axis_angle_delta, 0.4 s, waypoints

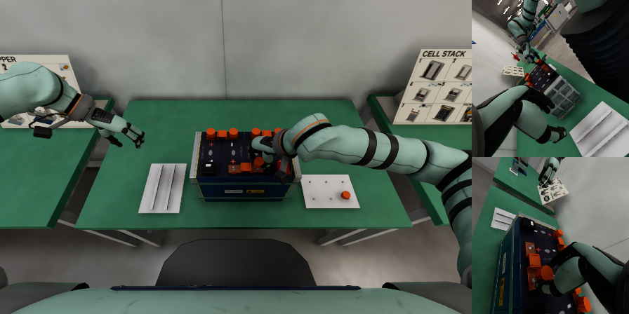R 367 -63 252, 0 0 -100, 70 71 0, 13, tips 15 21 104, 14 55 105, 6 37 53. L 404 294 282, 0 0 -100, -1 100 0, 38, tips 13 -14 104, 18 -65 105, 3 -65 105. Base. Head 0 54. Camera 90 1 704, 54 0 -84, 0 -100 0

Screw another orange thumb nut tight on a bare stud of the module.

right position: -0.1 -0.2 -0.4; gripper: 0.0; thumb: 0.1 1.6 -0.4; index: 0.2 -1.3 -0.4; middle: 0.0 0.0 0.0
left position: 0.0 0.0 0.0; rotation: 0.98 -0.18 0.00 0.1; gripper: 3.8; thumb: 0.0 0.0 0.0; index: 0.0 0.0 0.0; middle: 0.0 0.0 0.0
base: 0.0 0.0 0.0
